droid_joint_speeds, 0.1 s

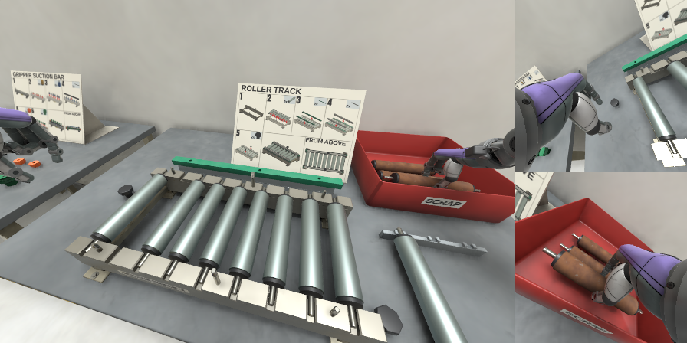R joints 122 79 -90 85 78 -53 20, 570 -497 870, 0 0 -100, 98 -18 0, 20, tips 14 22 124, 14 69 125, 7 45 63, -10 43 56. L joints 134 91 -74 114 86 -79 23, 459 404 1012, 0 0 -100, -100 0 0, 26, tips 15 -18 124, 15 -76 125, 7 -43 74, -10 -40 66. Torso joints 312. Base. Head 0 39. Camera 202 0 1204, 78 0 -63, 0 -100 0

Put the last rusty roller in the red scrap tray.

[-0.05, 0.01, -0.01, 0.02, -0.02, 0.06, 0.03, 0.94, 0.000, 0.000, 0.000, 0.000, 0.000, 0.000, 0.000, 0.000, 0.000, 0.000, 0.000, 0.000, 0.00, 0.00, 0.00, 0.00, 0.00, 0.00, 0.00, 0.73, 0.000, 0.000, 0.000, 0.000, 0.000, 0.000, 0.000, 0.000, 0.000, 0.000, 0.000, 0.000, 0.000, 0.000, 0.000, 0.00, 0.00, 0.00]
